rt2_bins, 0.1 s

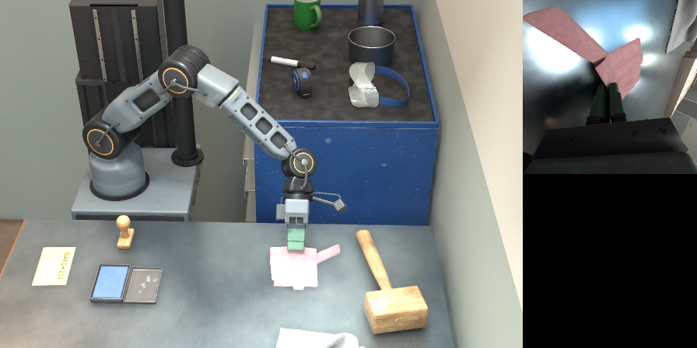R 362 472 827, 67 -2 -74, 74 -2 67, 5. Camera 1802 490 2098, -80 -5 -59, -5 100 -2

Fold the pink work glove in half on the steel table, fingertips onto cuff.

0 126 128 132 128 128 128 140
